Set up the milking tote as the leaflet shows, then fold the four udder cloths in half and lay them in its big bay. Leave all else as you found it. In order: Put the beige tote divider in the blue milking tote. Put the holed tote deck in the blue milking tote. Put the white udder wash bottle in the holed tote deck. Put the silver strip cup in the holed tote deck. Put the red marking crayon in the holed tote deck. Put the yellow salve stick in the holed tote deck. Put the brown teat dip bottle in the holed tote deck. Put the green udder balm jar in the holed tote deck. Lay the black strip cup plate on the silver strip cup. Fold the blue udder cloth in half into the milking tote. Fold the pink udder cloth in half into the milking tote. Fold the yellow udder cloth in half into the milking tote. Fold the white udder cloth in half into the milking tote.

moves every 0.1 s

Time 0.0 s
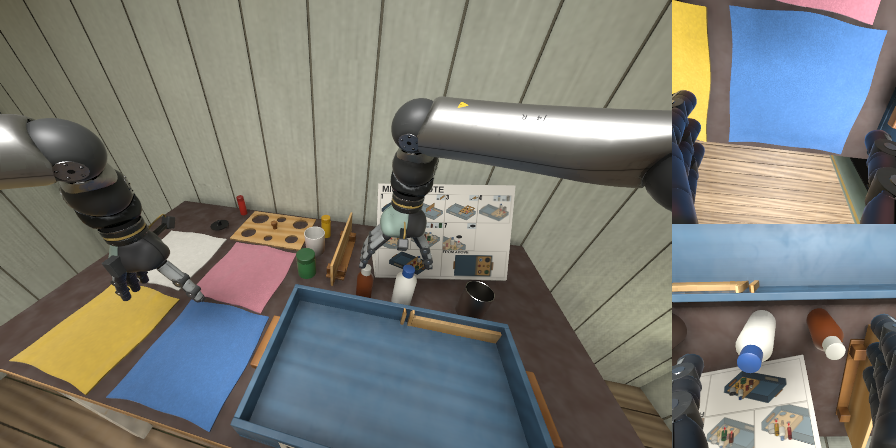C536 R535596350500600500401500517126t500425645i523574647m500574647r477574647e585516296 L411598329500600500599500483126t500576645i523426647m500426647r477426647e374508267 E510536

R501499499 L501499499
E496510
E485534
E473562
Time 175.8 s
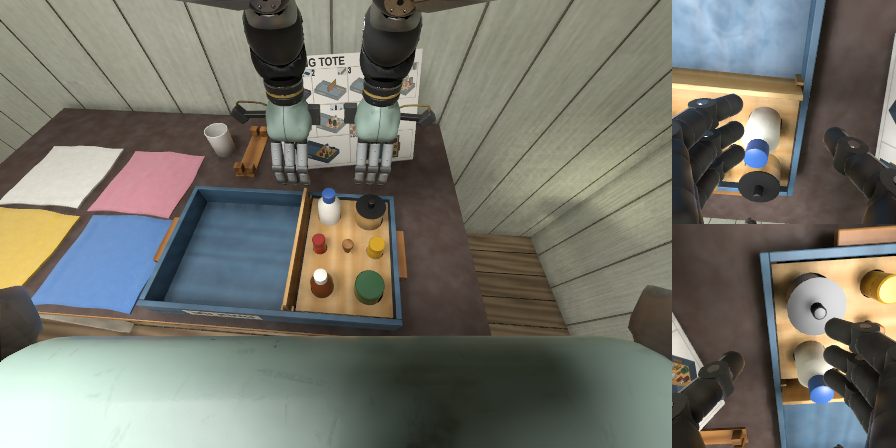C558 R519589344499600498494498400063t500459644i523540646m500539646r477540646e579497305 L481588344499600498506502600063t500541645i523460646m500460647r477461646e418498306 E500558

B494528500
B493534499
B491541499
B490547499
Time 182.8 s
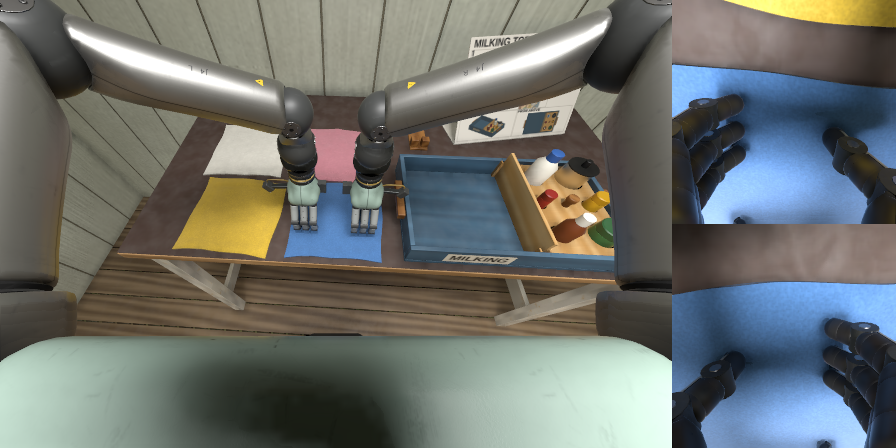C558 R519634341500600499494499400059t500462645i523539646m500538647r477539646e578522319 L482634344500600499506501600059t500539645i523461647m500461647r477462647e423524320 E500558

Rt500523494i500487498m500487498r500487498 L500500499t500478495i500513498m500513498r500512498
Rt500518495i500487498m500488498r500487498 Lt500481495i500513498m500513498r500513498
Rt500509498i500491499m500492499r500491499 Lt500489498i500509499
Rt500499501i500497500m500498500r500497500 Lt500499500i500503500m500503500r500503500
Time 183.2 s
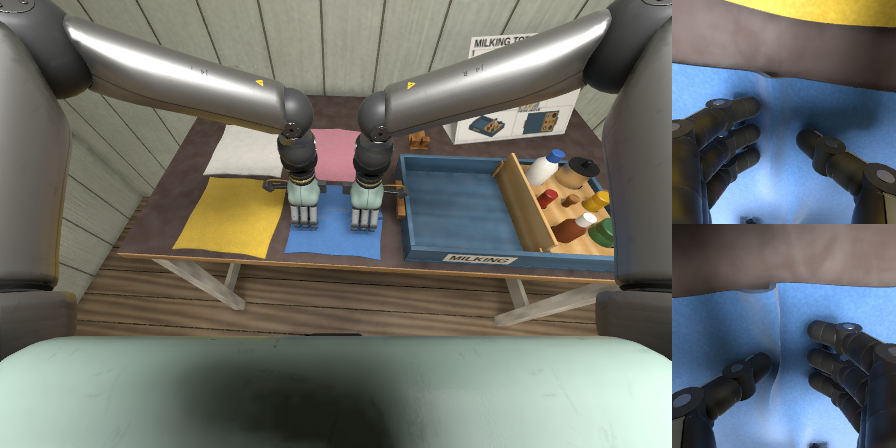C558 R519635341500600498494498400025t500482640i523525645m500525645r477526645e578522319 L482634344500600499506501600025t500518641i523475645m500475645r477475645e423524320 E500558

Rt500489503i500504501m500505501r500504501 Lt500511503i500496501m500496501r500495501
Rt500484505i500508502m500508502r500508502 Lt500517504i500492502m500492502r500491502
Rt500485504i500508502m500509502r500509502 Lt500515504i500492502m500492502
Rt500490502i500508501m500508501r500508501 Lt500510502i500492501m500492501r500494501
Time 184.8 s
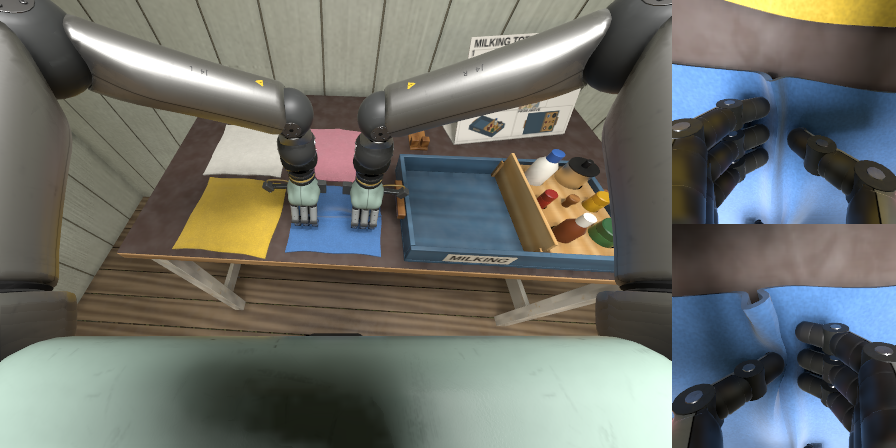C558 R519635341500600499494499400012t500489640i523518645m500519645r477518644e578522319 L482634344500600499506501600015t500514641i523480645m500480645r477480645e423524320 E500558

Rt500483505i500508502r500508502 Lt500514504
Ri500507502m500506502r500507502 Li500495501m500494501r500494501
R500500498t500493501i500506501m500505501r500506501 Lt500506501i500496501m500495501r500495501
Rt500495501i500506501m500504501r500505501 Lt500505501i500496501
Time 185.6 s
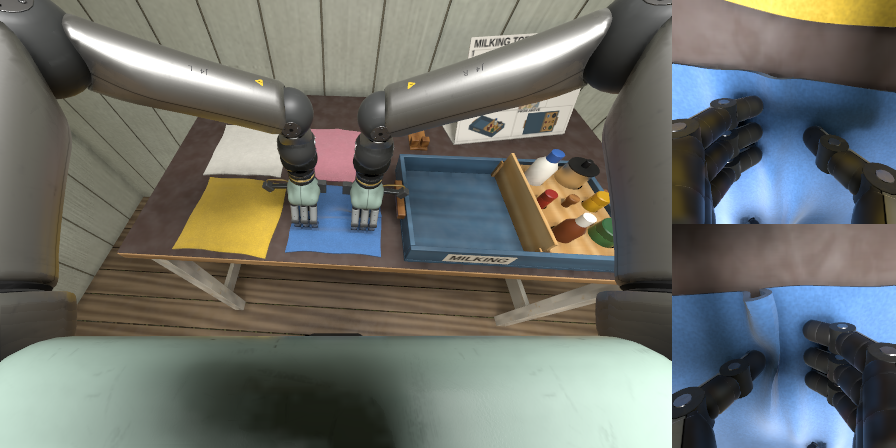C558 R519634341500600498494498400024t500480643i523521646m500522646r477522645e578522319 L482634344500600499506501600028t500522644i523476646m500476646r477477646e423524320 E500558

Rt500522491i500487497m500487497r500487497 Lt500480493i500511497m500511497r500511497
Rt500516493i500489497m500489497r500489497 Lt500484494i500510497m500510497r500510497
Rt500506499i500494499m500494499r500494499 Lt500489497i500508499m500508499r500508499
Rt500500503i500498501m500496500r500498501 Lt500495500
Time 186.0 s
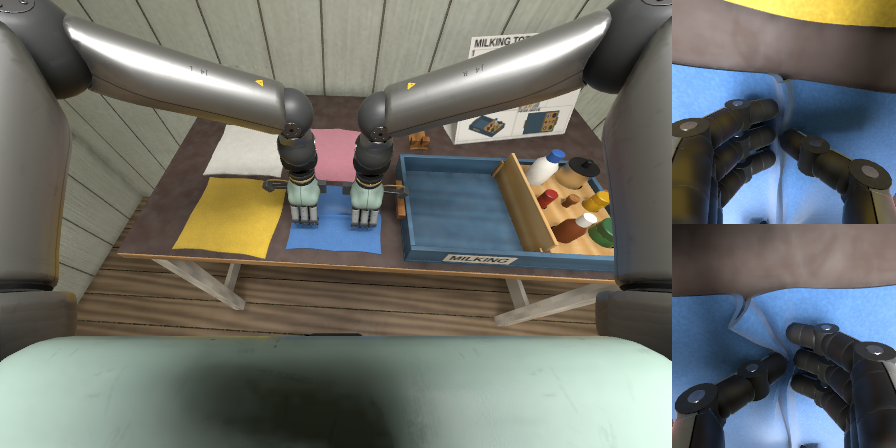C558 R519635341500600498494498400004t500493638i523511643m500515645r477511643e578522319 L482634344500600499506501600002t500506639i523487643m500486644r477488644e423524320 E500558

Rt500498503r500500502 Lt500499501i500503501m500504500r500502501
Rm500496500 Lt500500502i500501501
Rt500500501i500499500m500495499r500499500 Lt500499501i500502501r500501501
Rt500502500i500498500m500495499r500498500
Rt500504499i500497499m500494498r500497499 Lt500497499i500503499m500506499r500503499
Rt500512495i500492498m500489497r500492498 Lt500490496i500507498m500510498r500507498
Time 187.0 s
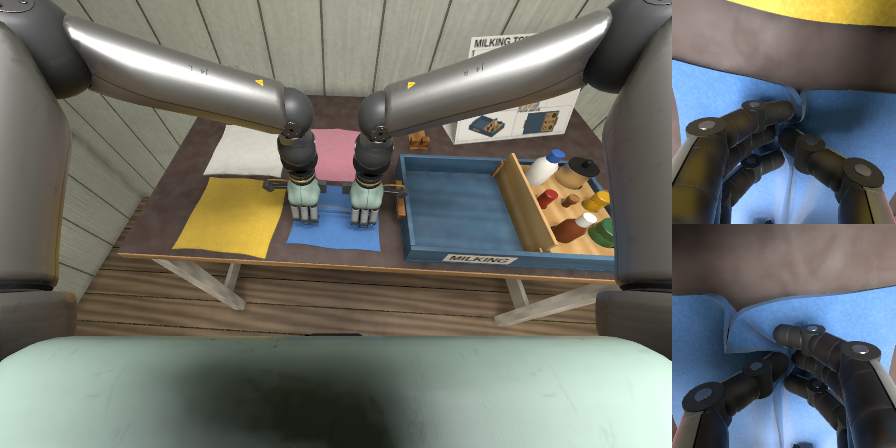C558 R519634341500600499494499400001t500495640i523501642m500514646r477505644e578522319 L482634344500600499506501600001t500504641i523499642m500486646r477495643e423524320 E500558

Ri500494498 Li500506498m500519493
Rt500519488m500481493r500490496 Lt500479487r500509496
hold
Rt500520488 Lr500510496
Li500503499m500521492
hold
Ri500495497m500480492r500490495 Lt500479486r500510495
Ri500494497
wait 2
R502500499
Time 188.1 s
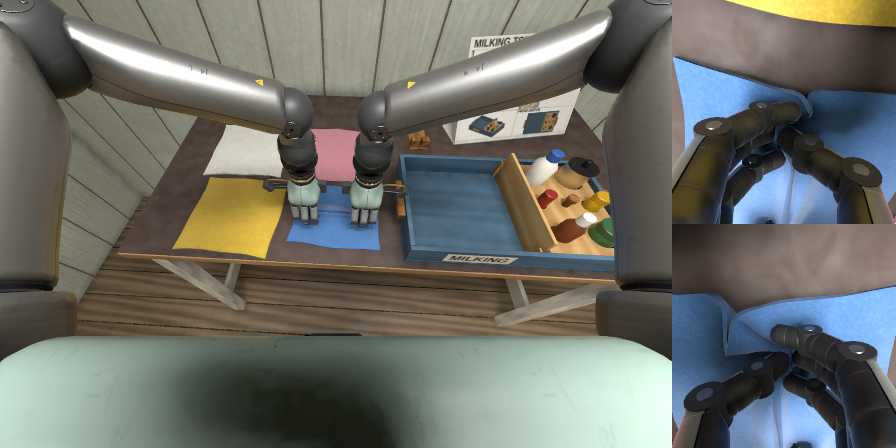C558 R519634341500600499494499400001t500496641i523500642m500514646r477505644e578522319 L482634344500600499506501600001t500504641i523503641m500485647r477496644e423524320 E500558

R502499499 L499498499
R502498499 L499497499
R502496499t500520487 L499496499
R502495498 L500495499500500500500r500510495
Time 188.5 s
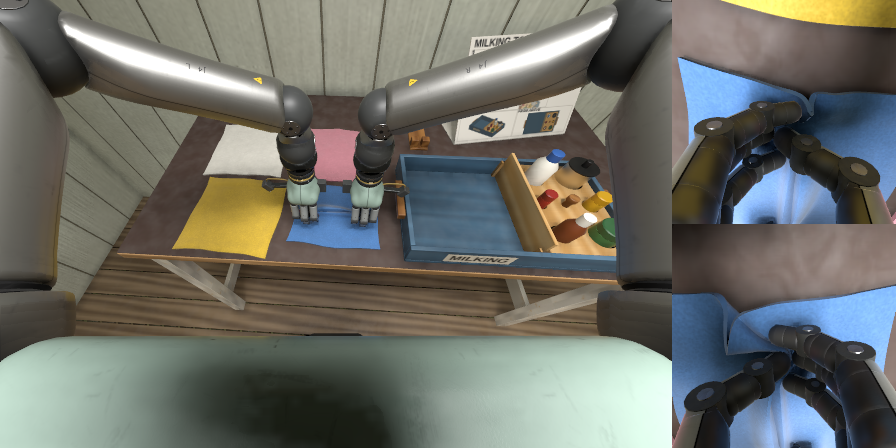C558 R519633341500600499494499400001t500496641i523498641m500514647r477504644e578522318 L482633343500600499506501600000t500498638i523503641m500488647r477498643e423523319 E500558

R501494498 L500494500t500481488i500502499m500522491
R501493499 L500492500i500502499m500520492r500508496
R501492500m500479492 L500491500
R500490499 L499490499
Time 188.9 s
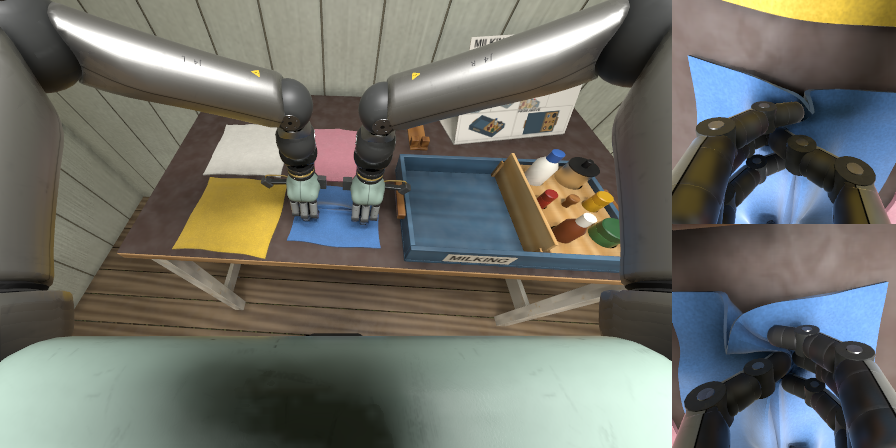C558 R519630341500600498494498400000t500496641i523498641m500514647r477504644e579520318 L482630344500600499506501600000t500497639i523505640m500488647r477499643e423522319 E500558

R500488499 L499488499i500502499r500508496
R500486499 L499486499t500484489m500521491
R500484498 L500484499
R501481498r500490496e500487495 L500481499i500501500e501488496
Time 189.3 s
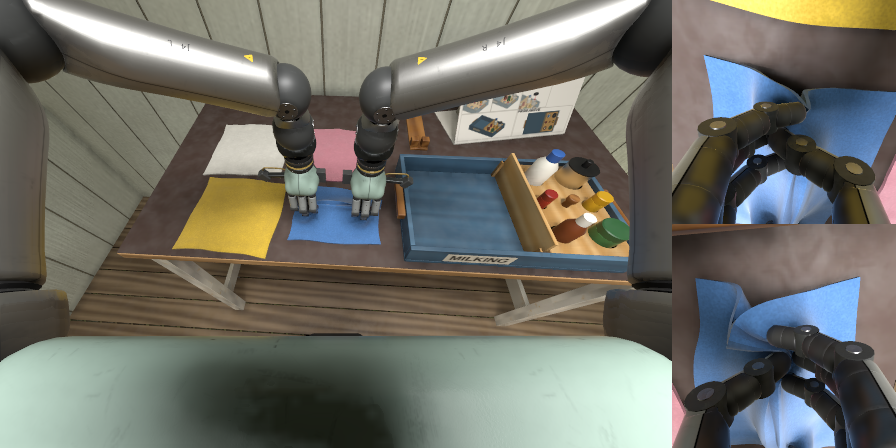C558 R519624341500600499494499400000t500496641i523497641m500514647r477503644e580517316 L482624344500600499506501600000t500497639i523506639m500488647r477500643e422519318 E500558

R501479499 L500479499e500487495
R501477499 L499477498t500484489e499487494
R500476499t500520487r500491495 L498475498r500508497
R500473500 L499473499
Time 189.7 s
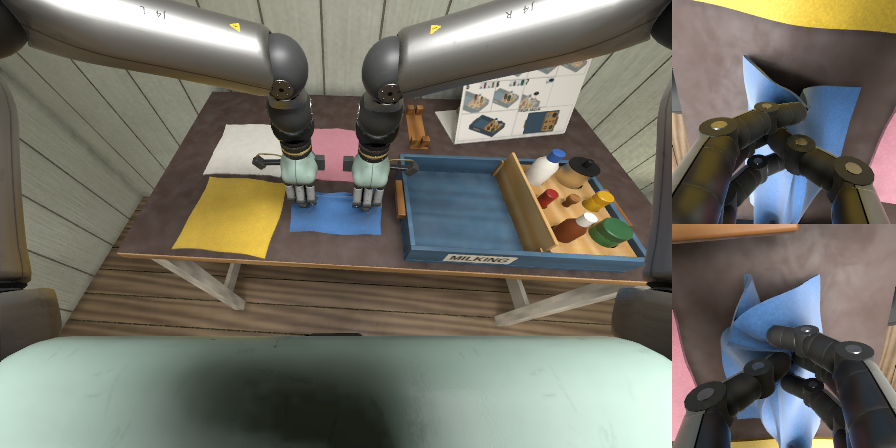C558 R519614341500600499494499400000t500496641i523497641m500514647r477503644e580510314 L482614343500600499506501600000t500497639i523507640m500487647r477500643e420512315 E500558

R500472500 L499472500t500484489i500501500m500522491r500508496
R501472499 L500472500r500508496
R501471499 L501471500t500483489
R501473499 L500473499t500483488i500501500m500523490r500509495
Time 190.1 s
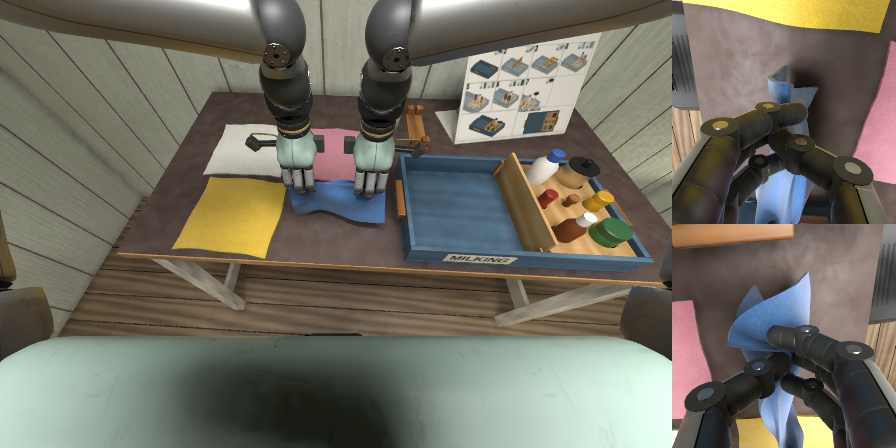C558 R519602341500600499494499400000t500496641i523497641m500514647r477503644e582504310 L482602344500600499507501600000t500497639i523507640m500487648r477501643e420506312 E500558

R500473500 L500474500
R500475499e497486492 L499475500t500483488i500501500
R500477499t500518489i500497499m500478491 L500477499i500501500r500503499
R500481498t500513492m500478490r500497499 L499481498m500524489
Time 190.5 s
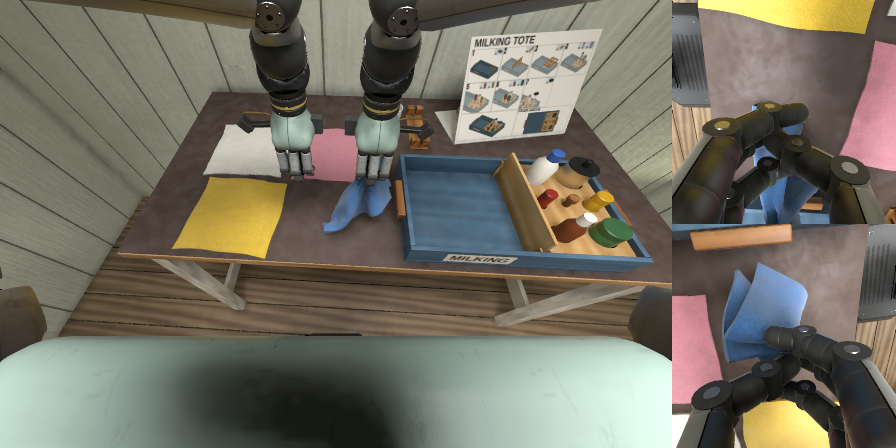C558 R519592341500600499494499400000t500503637i523495640m500514648r477495639e582498306 L482592344500600499506501600000t500494638i523508640m500487648r477509639e419501309 E500558

R500485498i500498500 L499486498t500485490i500501500e502491495
R499491499t500514491i500498499m500477490 L500491498t500487491m500524490r500500501
Ri500498499r500499500 Lt500501501i500493504m500516495r500492505
R500500499i500498499m500476490r500499500 Lt500511506i500487507m500510498r500487507
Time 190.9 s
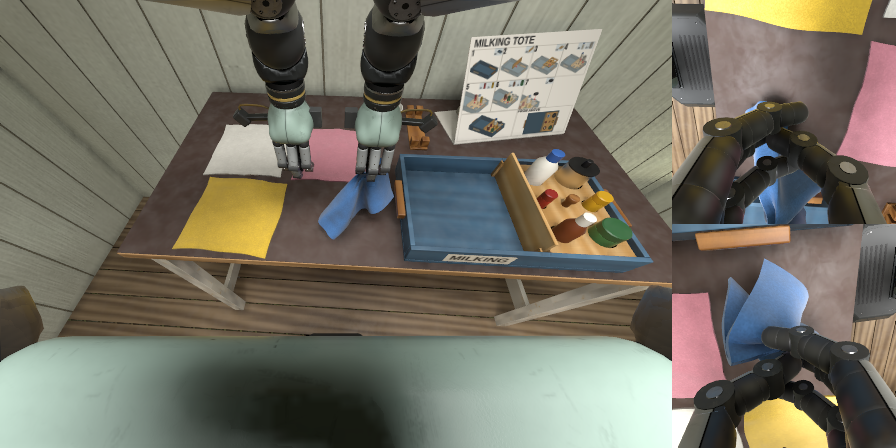C558 R519589341500600499494499400000t500504638i523493640m500514648r477493639e582497305 L482589344500600499506501600000t500497640i523506642m500487649r477506642e419498307 E500558

hold
Rt500514490i500498500r500499500
Rm500475489r500499500
hold
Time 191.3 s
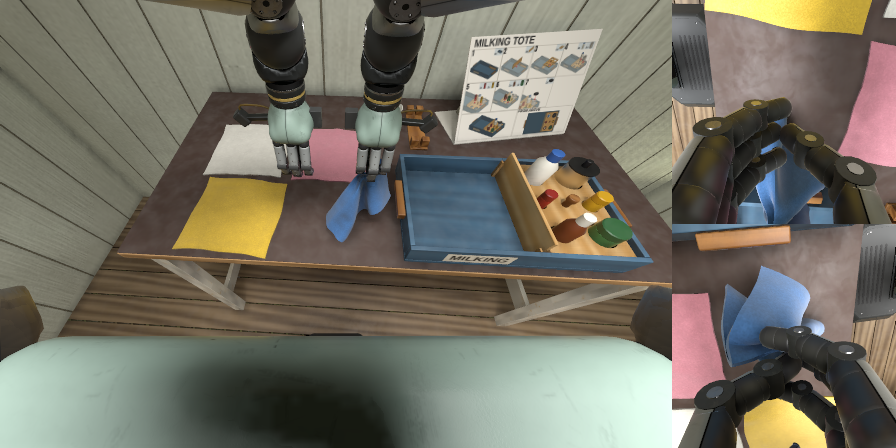C558 R519589341500600499494498400000t500504638i523492640m500514648r477492639e582497305 L482589344500600499506501600000t500506646i523496646m500491649r477497646e420498307 E500558

Rt500515490r500499500
Rr500499500 Lt500494496i500503498m500508496r500503499
Ri500499500 Lt500490494i500505497m500510495r500505498
Rt500515489i500498499m500474489r500499500 Lt500486492i500507497m500512494r500507497
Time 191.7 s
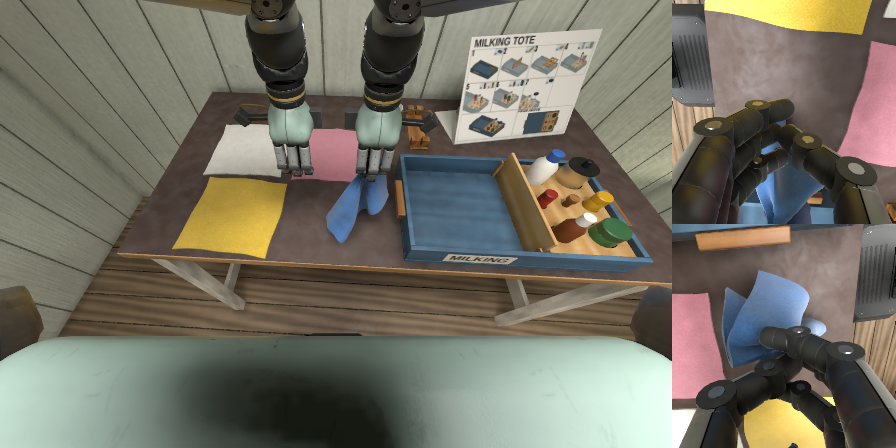C558 R519589341500600498494498400000t500505639i523492640m500515649r477492639e582497305 L482589344500600499506501600000t500504644i523499645m500491648r477499645e420498307 E500558

Rr500499500 Lt500479487i500510495m500517492r500510495
Rt500515489m500473489 Lt500478486i500509496m500519491r500509495
Rr500499500 Lt500483490i500504498m500518492r500504498
Rt500516489i500499500 Lt500490494i500498501m500516493r500498501
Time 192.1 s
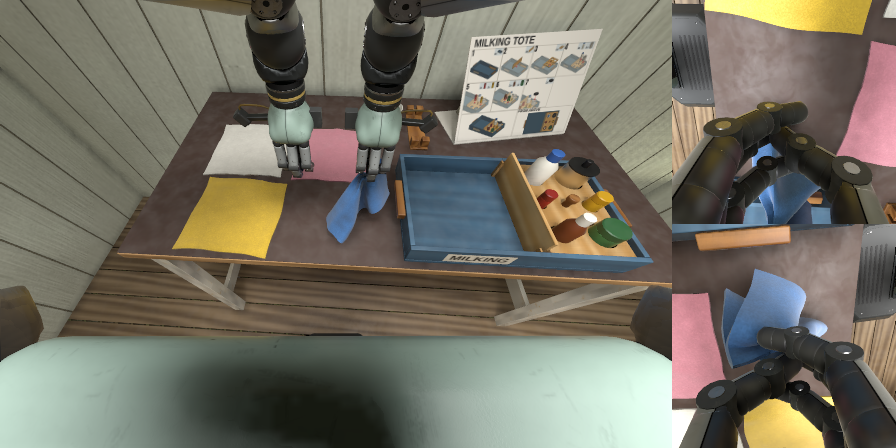C558 R519589341500600498494498400000t500504639i523490639m500514649r477491639e582497305 L482589344500600499506501600000t500498641i523508641m500489649r477508641e420498307 E500558

Lt500494497i500495503m500515494r500495503
Ri500499500m500473488r500499500
Rt500517488i500498500 Lt500492496i500498501m500516494r500498501
Rm500472488r500499500 Lt500495497i500498501m500514495r500498501
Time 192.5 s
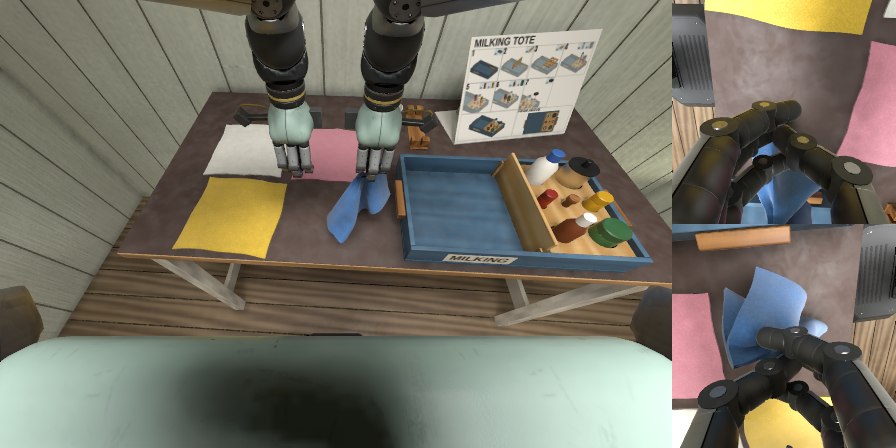C558 R519589341500600499494498400000t500505640i523490640m500515649r477490639e582497305 L482589344500600499506501600000t500500642i523503643m500489649r477503643e420498307 E500558

Rt500517487i500498499r500498499 Lt500496498i500498501m500513495r500498501
Rt500518487
Rm500471487 Lt500493496i500499500m500514494
Ri500499500 Lt500494497m500513495
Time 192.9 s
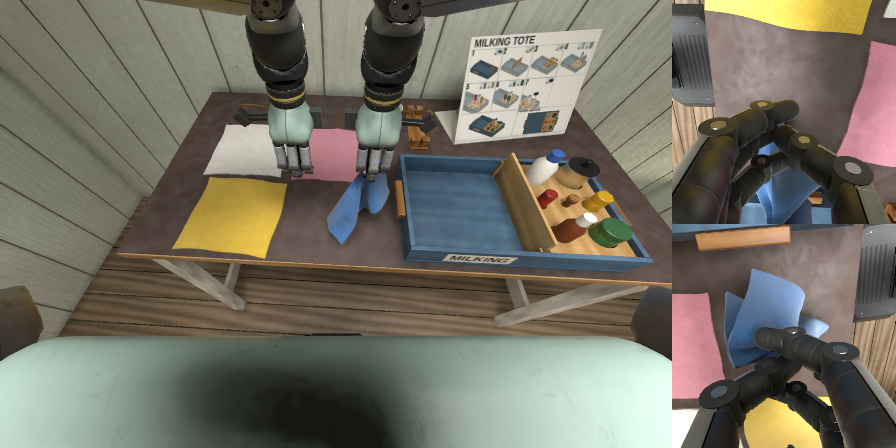C558 R519589341500600499494498400000t500505640i523488639m500515650r477488639e582497305 L482589344500600499506501600000t500501643i523502644m500489649r477502644e420498307 E500558

Rt500519486i500498500m500470487r500499500
Rm500469487r500498500 Lt500492495i500501499m500514494r500501499
Rt500520485i500498499
Ri500498499m500468486r500498500 Lt500491495i500502500m500515494r500502499
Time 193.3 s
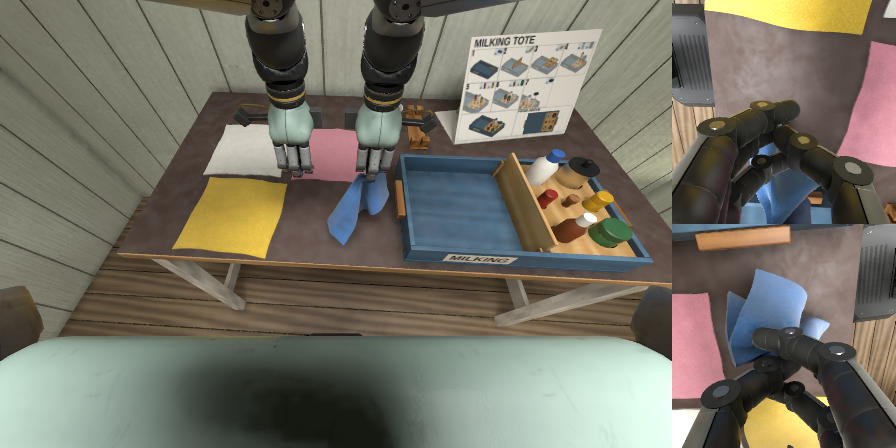C558 R519589341500600499494499400000t500504641i523487639m500516651r477487639e582497305 L482589344500600499506501600000t500500642i523502643m500489649r477503643e420498307 E500558

Rm500467486 Lt500487493i500504499m500517493r500503499
Rt500521484 Li500503499
Ri500499500 Lt500492496i500499500m500514494r500499500
Lt500499500i500495502m500511496r500495502
